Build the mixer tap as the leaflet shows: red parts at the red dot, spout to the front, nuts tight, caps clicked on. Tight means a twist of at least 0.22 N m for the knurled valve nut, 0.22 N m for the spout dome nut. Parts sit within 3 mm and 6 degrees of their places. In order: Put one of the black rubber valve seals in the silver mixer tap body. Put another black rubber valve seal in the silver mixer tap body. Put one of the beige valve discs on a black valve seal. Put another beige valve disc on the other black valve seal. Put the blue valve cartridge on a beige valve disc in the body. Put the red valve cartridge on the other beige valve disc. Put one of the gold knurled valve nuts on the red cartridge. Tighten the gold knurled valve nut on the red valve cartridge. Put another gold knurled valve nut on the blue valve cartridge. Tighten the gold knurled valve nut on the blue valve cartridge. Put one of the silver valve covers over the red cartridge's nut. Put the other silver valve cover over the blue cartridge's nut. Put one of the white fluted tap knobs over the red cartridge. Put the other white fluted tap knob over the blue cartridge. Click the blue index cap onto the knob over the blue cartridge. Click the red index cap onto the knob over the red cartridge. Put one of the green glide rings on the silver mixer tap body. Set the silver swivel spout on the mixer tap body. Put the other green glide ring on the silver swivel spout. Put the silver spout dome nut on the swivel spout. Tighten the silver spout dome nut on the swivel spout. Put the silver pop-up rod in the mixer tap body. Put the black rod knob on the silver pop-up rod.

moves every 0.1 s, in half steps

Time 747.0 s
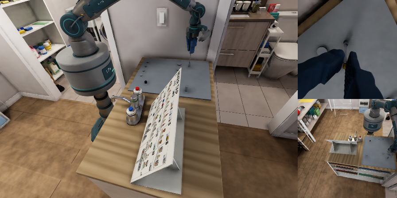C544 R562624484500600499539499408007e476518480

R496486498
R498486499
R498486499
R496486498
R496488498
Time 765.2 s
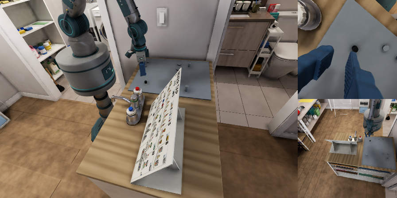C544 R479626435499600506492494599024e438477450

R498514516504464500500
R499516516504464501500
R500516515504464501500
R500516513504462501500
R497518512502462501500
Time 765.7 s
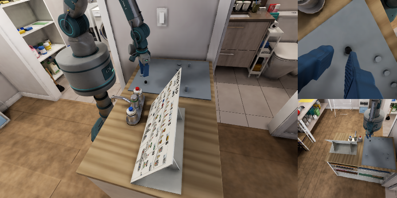C544 R479631439495599509456490589024e443481449

R498518513502464501500
R498518511504464500500
R498518511503464502500
R497518510503464502500
R498518511501472501500
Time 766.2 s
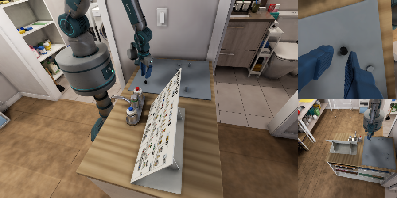C544 R479636442490599510430486570024e448485450

R498518510501482501500
R498516510503492503500
R498516510
R499514508501500502500
R499512508
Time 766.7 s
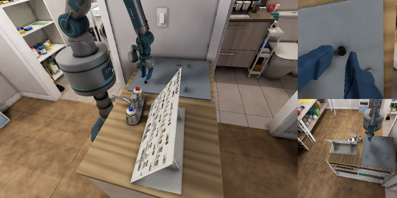C544 R479641444488599510426484566024e453489450

R499510508
R499510506
R501508504
R501508504
R498506504
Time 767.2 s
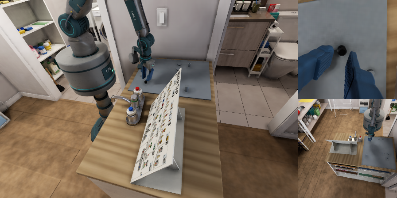C544 R479644446488599510426484566024e455491450

R496506505
hold
R500502503
hold
R498500501
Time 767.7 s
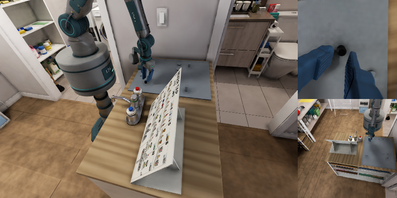C544 R479645446488599510426484566024e456492450

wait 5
R499498498
hold
hold
hold
R496500501503500500504
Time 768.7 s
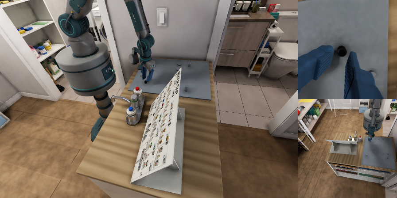C544 R479645446488599511426484566024e456492450

R491502502
R490504503
R490506503
R494508502
R498510501
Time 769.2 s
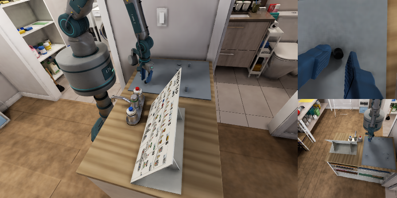C544 R477647446488599512426483565028e457493449

R500510500
R498510501
R498510501
R498510501
R498510501
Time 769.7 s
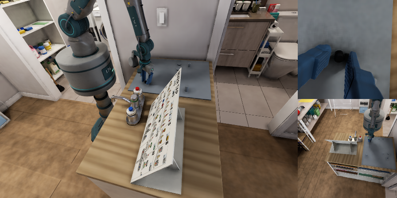C544 R478650446488599512426483565028e459496448

R497508500
R497504500
R498500501
R498500501
R498500501
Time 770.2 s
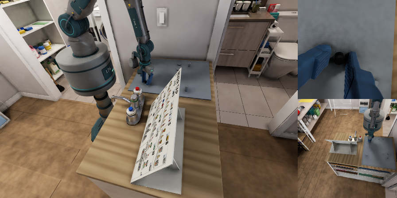C544 R478652446488599512426483565028e460497448

R498500501
R498500501
hold
R498500501
hold
R498498501
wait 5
R497498500500500500483
R499498498
hold
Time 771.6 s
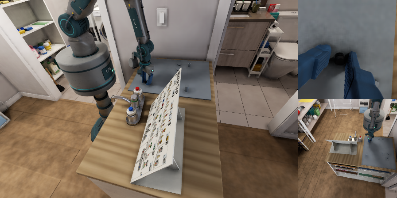C544 R478652446488599512426483565028e460498448

R500498500
hold
hold
R498498501500500500494
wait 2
R497494500
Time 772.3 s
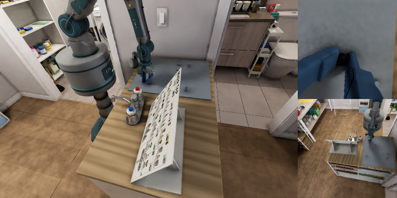C544 R478652446488599512426483565016e460498447

R497490500
R500488500
R500486500
R498484501
R498484501
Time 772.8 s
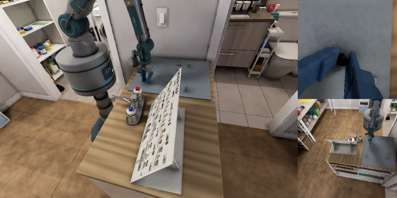C544 R478649446488599512426483565016e458495448

R498486501
R498490501
hold
hold
hold
R497494500
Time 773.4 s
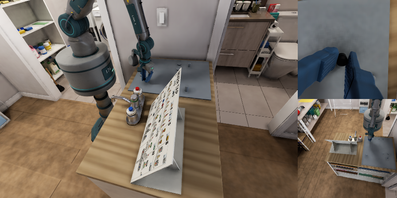C544 R478648446487599512426483565016e457494448

R497488500
R498480497
R499474496
R498464494500496500500
R497456492498494501500
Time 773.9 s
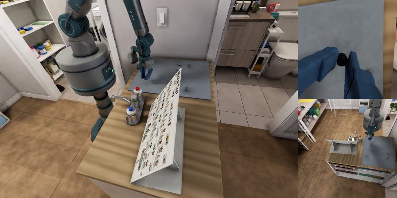C544 R478641444487599511425483564016e454490449

R497450490498490501500
R498446487500486500500
R497446482500484500500
R496448476500484500500
R496456467500484500500
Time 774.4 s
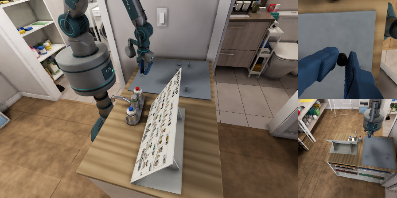C544 R477628439486599509418483554016e445482450

R495466459500484500500
R495476453500486500500
R494484449498484501500
R495490447498484501500
R493492449498484501500
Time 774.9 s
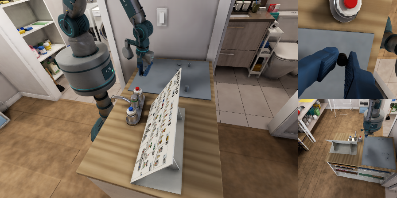C544 R477624428485599508411483543016e440480446

R492492447500484500500
R492492445500484500500
R494492445498484501500
R496492447498486501500
R496490447498486501500
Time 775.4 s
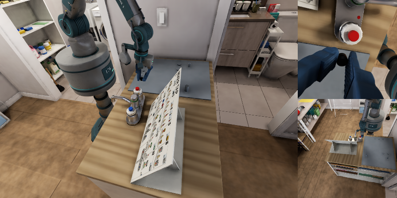C544 R475622411484599506406483529016e439481439

R493490448498484500500
R492492446498486498500
R494492448500488500500
R494494450500494500500
R494496456
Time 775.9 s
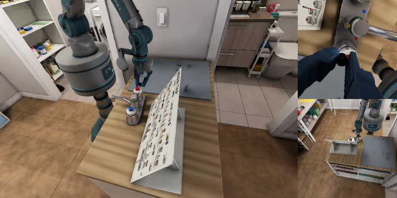C544 R474621397483599504403483519016e437483433

R495498464
R495498474
R496498482
R497498490
hold
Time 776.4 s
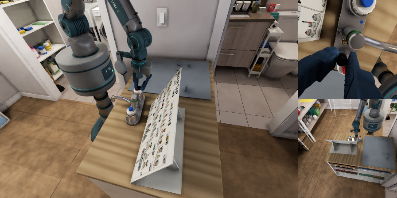C544 R473621391483599504403483520016e436485429

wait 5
R499498504
hold
hold
R498496502
hold
R498496498
R495498495
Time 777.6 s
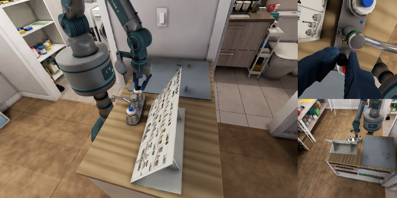C544 R473621391483599504403483520016e436485429

R495500491
R494500487
R494500485
R496500484
R496502488
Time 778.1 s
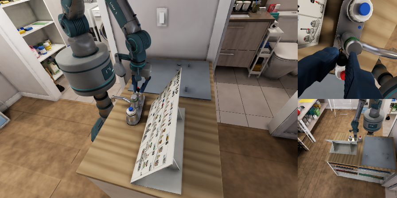C544 R472621387484599504403483520016e436486427

R497502492
R497502496
R498500500
hold
R498498502
hold
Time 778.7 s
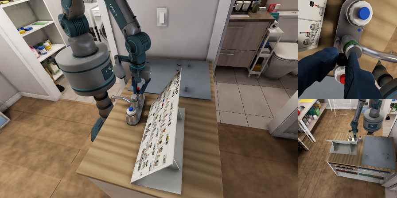C544 R472622386483599504403483520016e436487426

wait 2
R501498504
R501500504
hold
R498500502
hold
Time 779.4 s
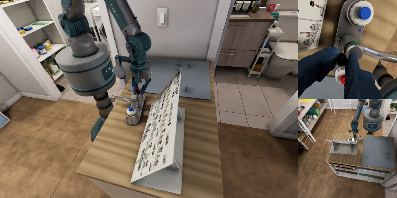C544 R472623386483599504403483520016e437487426

R498500502
hold
hold
R498498502
R498500502
hold
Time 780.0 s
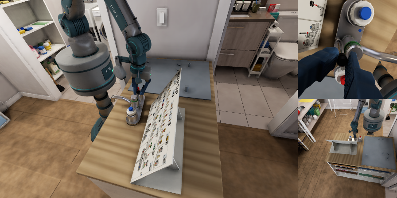C544 R472624386483599504403483520016e437488426

R498500502
R498500502
R498500502
R498500502
hold
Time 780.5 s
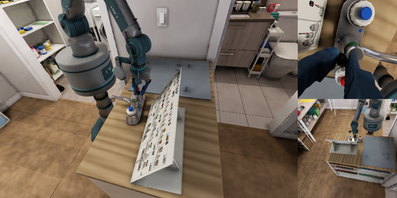C544 R472624386483599504403483520016e437488425

R498500502
hold
R498500502
R499500504
R499502504
R498498502
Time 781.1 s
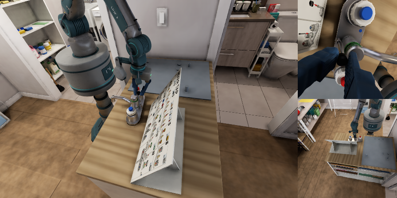C544 R472625386484599504403483520016e437488425

hold
hold
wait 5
R499500504
hold
hold
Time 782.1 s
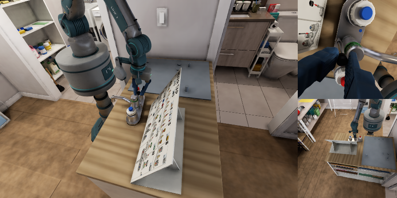C544 R472625386484599504403483520016e437488425

R498502502
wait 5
R498500502500500500516
hold
R497498504
R495494505
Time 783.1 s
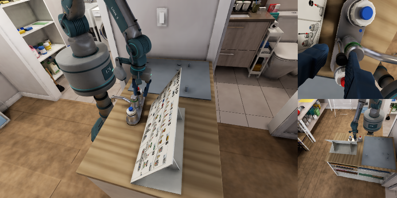C544 R472625386483599504403483520032e437488425

R493490505
R492488503
R494482503
R498476502
R499472504
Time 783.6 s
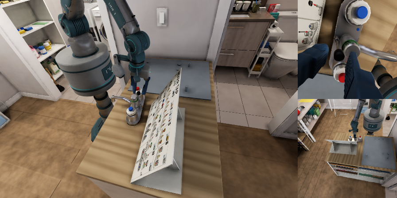C544 R471622386484599504403483520032e435486427

R499470508
R500470514
R501472522
R502478528
R502482530
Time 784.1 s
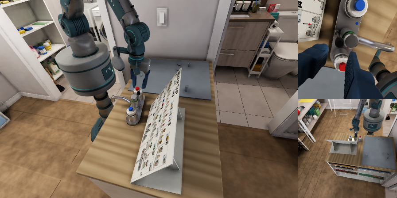C544 R472615391484599504403483520032e433482431

R501490520
R499494508
hold
hold
R500498514500500500540
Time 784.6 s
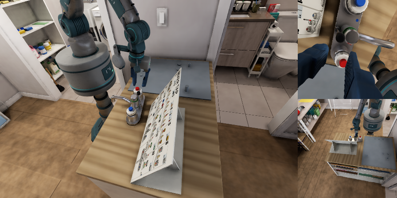C544 R472614392483599504403483520032e433481432

R500498530498500498540
R503498554498502498540
R506500576500508500540
R507502590500518500536
R507504594500524500500
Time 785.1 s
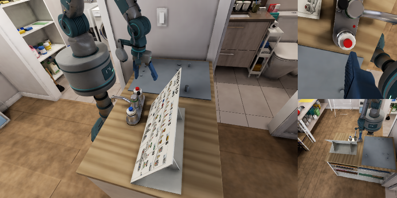C544 R474615410484599504405484528089e433478440

R505508595502528500500
R505512594502530500500
R505520592502532499500
R506526592502530499500
R505532590502530499500
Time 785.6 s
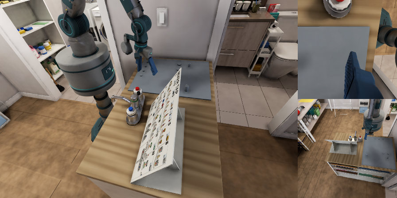C544 R476620433486599508416484552090e437476449

R506534587502530499500
R504534583502530499500
R504532576502528499500
R503524558502518499500
R501514536
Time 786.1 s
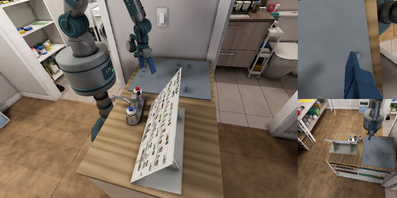C544 R477628452488599511430484569090e443479457

R500504516
hold
hold
hold
hold
hold
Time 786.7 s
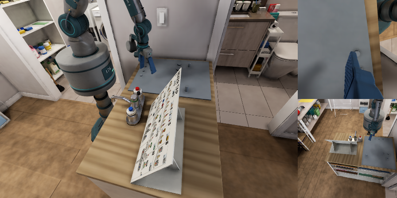C544 R477629453488599511430484569090e444479457

hold
R499500498
hold
hold
hold
hold
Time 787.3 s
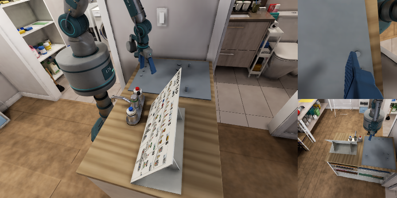C544 R477629453488599511430484569090e444480457

hold
hold
hold
hold
hold
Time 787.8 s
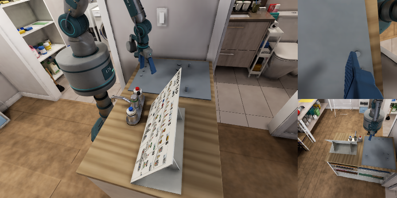C544 R477629453488599511429484569090e444480457

done
